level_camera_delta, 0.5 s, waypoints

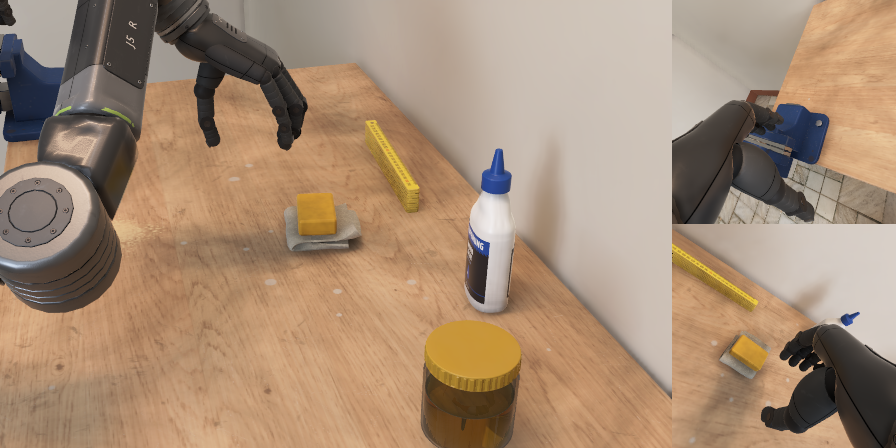R -99 364 854, 0 100 0, 99 0 12, 61, tips 15 8 124, 21 85 125, 4 85 126, -12 85 122, -28 87 109. L -499 325 1136, 0 100 0, -49 0 -87, 96, tips 15 12 123, 21 -106 124, 4 -106 125, -13 -107 122, -28 -104 102. Camera 1397, 0 49 87, 100 1 0

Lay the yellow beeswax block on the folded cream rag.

done
